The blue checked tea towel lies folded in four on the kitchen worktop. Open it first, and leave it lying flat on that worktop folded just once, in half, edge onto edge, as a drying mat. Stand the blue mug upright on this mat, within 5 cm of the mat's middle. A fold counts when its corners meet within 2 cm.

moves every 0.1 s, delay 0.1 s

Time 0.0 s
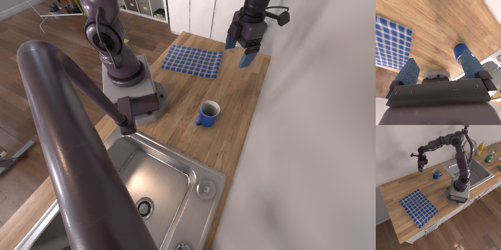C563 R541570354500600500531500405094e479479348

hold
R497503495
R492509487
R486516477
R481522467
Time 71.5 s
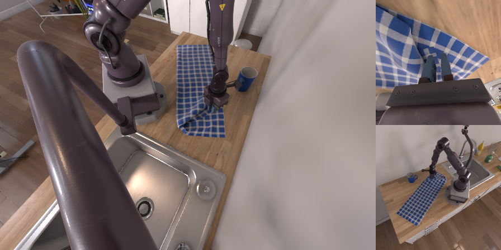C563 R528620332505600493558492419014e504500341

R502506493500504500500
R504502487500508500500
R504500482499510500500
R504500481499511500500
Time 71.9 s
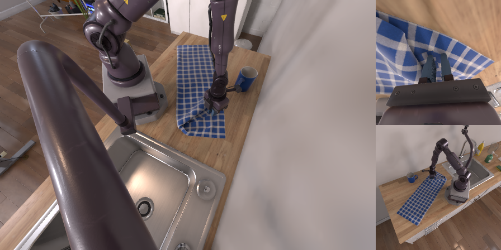C563 R529623329505600493554492416014e506503340

R505500480500511500500
R505500480500511500500
R504500481500511500500
R503500481500511500500
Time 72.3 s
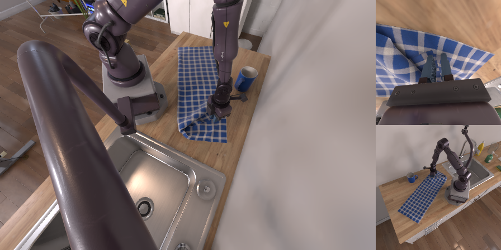C563 R531623321503600492540491409014e506504335

R503500481500511500500
R503500481500511500500
R503500481500511500500
R502500481499511500500
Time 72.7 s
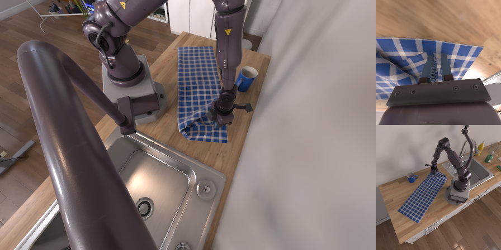C563 R532623313502600492524492403014e506505331

R502500480499512500500
R501501481500512500500
R501500482500511500500
R501500485500509500500
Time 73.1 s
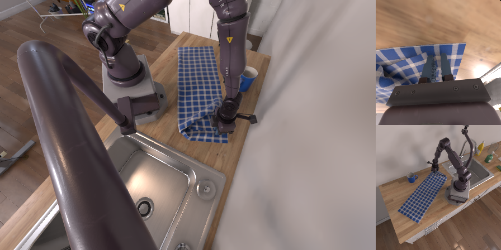C563 R533623305500600491507491401014e506507327

R501500490500505500500
R500500496500502500500
R500501499
hold
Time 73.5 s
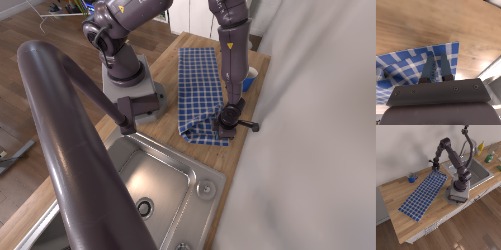C563 R533623300500600492499492400014e506507325

hold
R500500500
R500499499
R500499495500501500500
R500500491
R500500489
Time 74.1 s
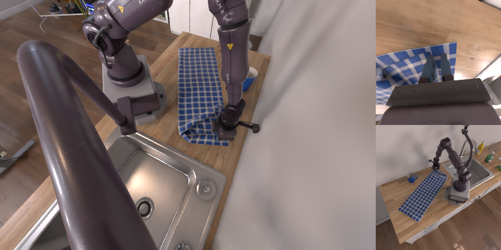C563 R533623299500600492498492400014e506507324

R501500488500501500500
R501500488
R500500490
R500500494
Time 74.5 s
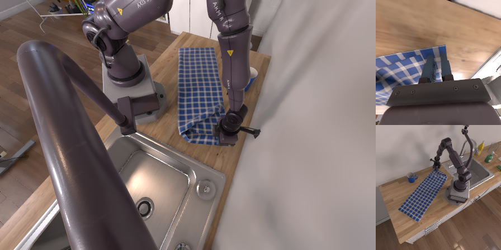C563 R533623294499600492497492400014e506508321

R501500497
hold
hold
hold
R500490500
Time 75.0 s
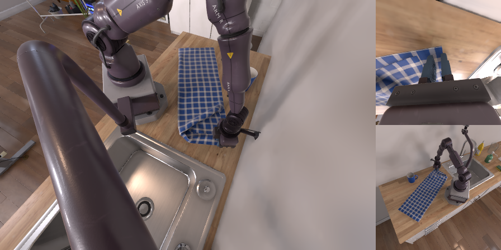C563 R533623293499600492497492400014e506509320

R499481503500499500507
R497477514500494500500
R494478528502487500512
R491483541503480501500
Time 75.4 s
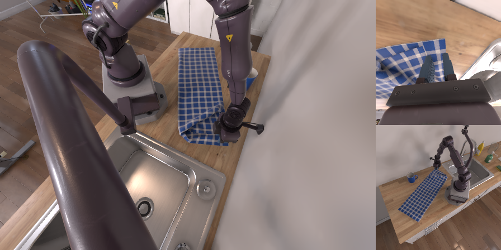C563 R532615297500600492503492400031e503503323

R489488549504475501512
R489492552504473501500
R489493549504475501505
R492494538503481501500
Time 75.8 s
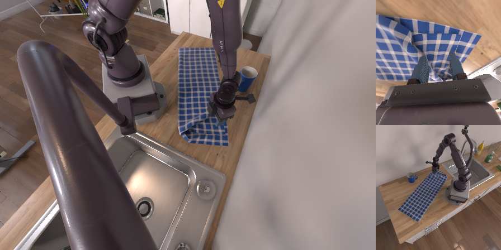C563 R528610317501600497538497408051e498494329

R495496525502488501500
R497498513501494501500
R498499506501497500500
hold
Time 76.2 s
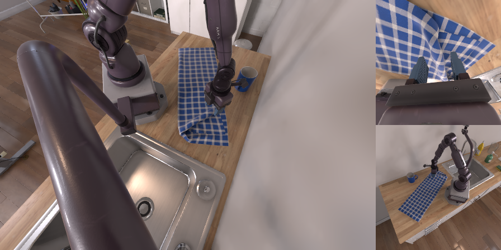C563 R526609326500600500553500415050e496492333

hold
hold
R496509499
R492519499
R490524499
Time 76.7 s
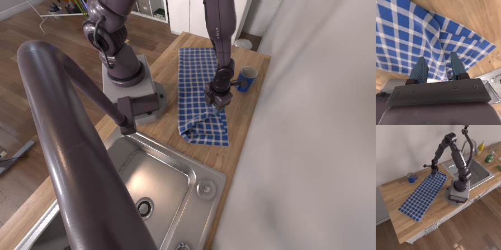C563 R525610327500600500553500415050e496492333

R492524499
R495521499
R498517500
R500513500
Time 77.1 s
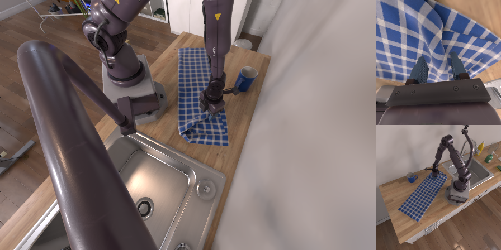C563 R522620326500600500553500415050e502499330

R500509500499500500506
R501505499
R501502498500500500508
R502502497500501500500
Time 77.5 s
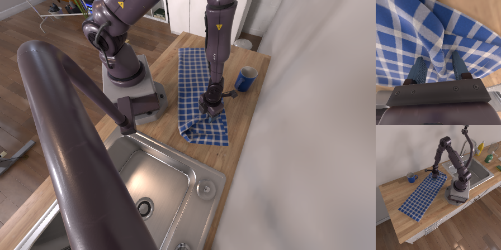C563 R522624326500600500553499415056e504502331

R501502496500502500508
R501502495500503500500
R501502495500503500508
R501502495500503500500
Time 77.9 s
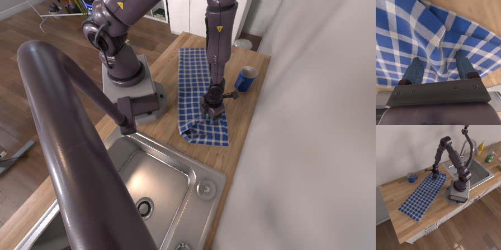C563 R523624325500600500551500414072e504502329

R501502495500504500508
R501502494500504500500
R501502494500504500506
R501502495500504500500
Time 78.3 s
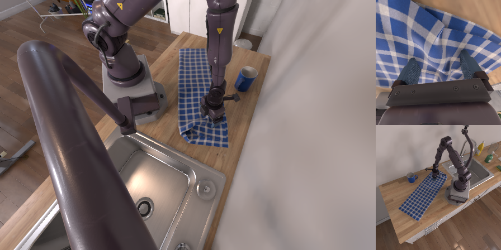C563 R523624323501600500547500412088e504502328

R500502495500504500500
R500502496
R500502497500502501500
hold
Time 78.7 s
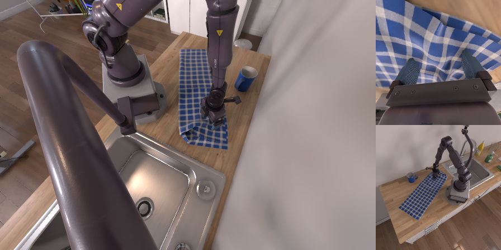C563 R524624321501600500543500410093e504503327

hold
hold
R499494500
R497485499500500500490
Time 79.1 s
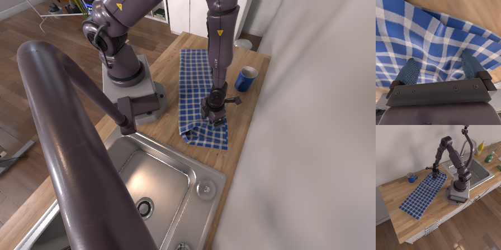C563 R524623321500600500542500409094e504503327

R488480495500501500500
R477480490500502500480
R466484485500503500500
R459488482500503500489
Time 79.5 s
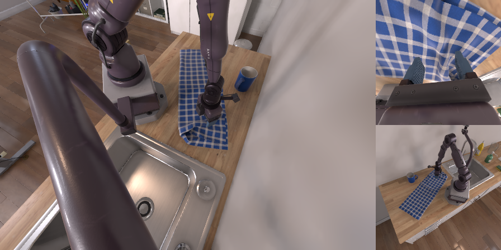C563 R517615318500600500541500409067e498496326

R458493481500503501500
R462498483500503501496
R471501486500502500500
R481502491500501500500
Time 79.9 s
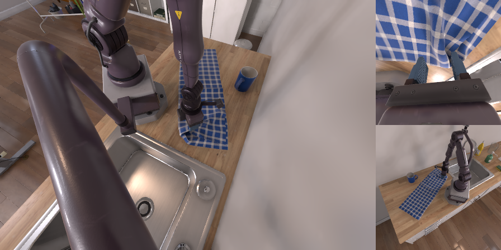C563 R500613310500600500536500407052e489491318

R491502495
R496501498
hold
hold
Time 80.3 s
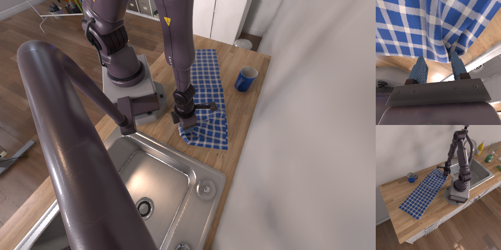C563 R496614308500600500536500407052e487491314

hold
R498507498499500500500
R496514497498500499500
R496517498498500499500
R498516499
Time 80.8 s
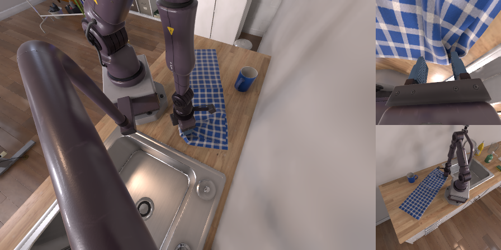C563 R495617308501600498536498407052e489493313

R499513500
R500510500
R500508500
R500507500499501500509
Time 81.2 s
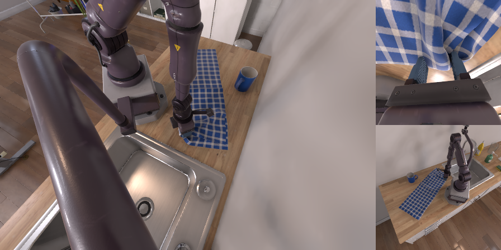C563 R495623308501600498536498407052e493499311

R500504499499502500500
R500503498500503500509
R500503496500504500500
R500503495500506500508
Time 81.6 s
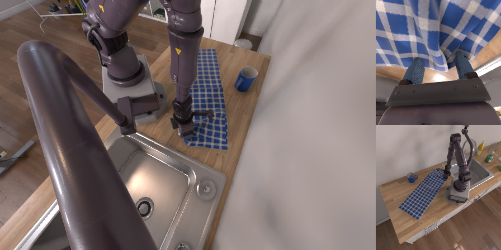C563 R495623307501600498533498406070e494500310

R500502494499507500500
R499502494499507500509
R499502494499507500500
R499502494499508500508
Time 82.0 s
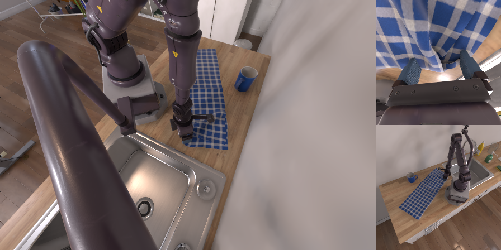C563 R494623305500600499524499403087e492500308

R499502494499508500500
R498502494499507500500
R499502495498505500500
R499502496498504500500
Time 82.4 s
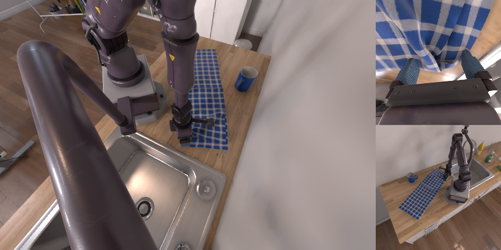C563 R494624303500600499514499401094e491500307

hold
hold
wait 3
R500492499499500500500
R501483500500498500490
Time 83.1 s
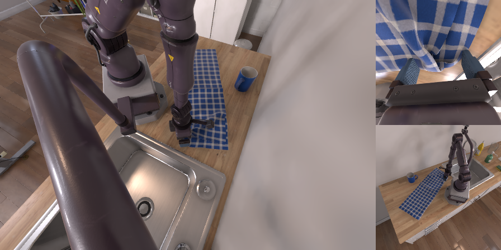C563 R494623302500600499512499401094e491500306

R507481504500492500484
R513484508500486500470
R516489510501483500500
R517493510501482500488
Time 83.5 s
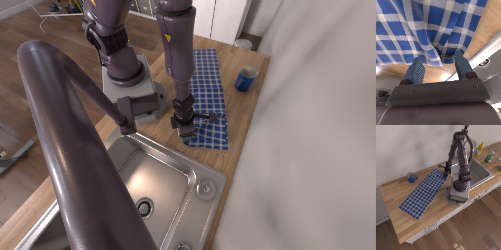C563 R496617304500600499523499403060e488494311

R515495510500483500500
R512496508500486500500
R508497504500492500500
R503499502500496500500
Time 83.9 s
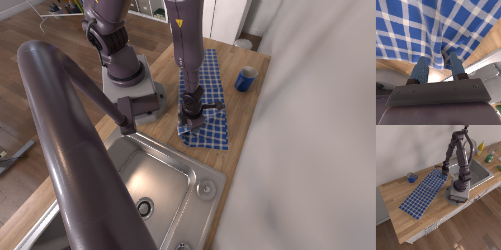C563 R503614308500600500545500411048e489492316

hold
R500500500
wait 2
R500507501500501500497
R501515501
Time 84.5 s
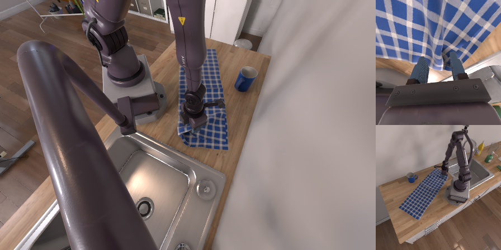C563 R504614308500600500549500413048e489492316

R501518501499500500500
R500516501
R500513501
R500510500
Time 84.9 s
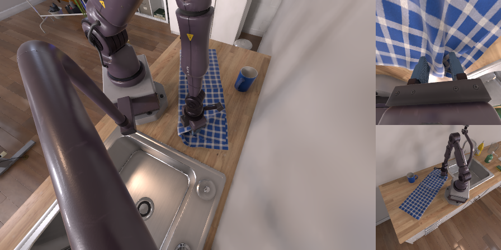C563 R504620309500600499548499412045e494497315

R500508500
R500506500500500500507
R500504499500501500500
R501504497500503500508
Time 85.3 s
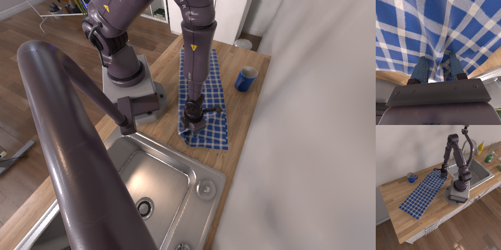C563 R504623309500600499548499412052e497500314

R501503496500504499500
R501503496500505499508
R501503495499505500500
R500503495499505500510
